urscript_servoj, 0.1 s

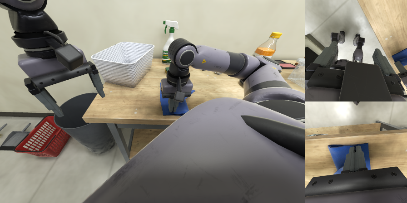R joints 61 79 -46 139 -82 105 -82, 279 -314 45, 0 -1 -100, 62 78 -1, 4. L joints 113 -4 -86 72 -69 99 -102, 399 -60 162, 0 0 -100, 0 -100 0, 94. Torso joints 302. Camera 119 -57 352, 53 -50 -68, -68 -73 0
servoj([1.0621, 1.3765, -0.8007, 2.4253, -1.4337, 1.8298, -1.4394]) # right
rq_move(245) # right
servoj([1.9728, -0.0614, -1.5069, 1.2575, -1.1973, 1.7247, -1.7802]) # left
rq_move(0) # left
set_torso([0.302])

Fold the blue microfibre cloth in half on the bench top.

servoj([1.0542, 1.3742, -0.8068, 2.4295, -1.4449, 1.8222, -1.4366]) # right
rq_move(255) # right
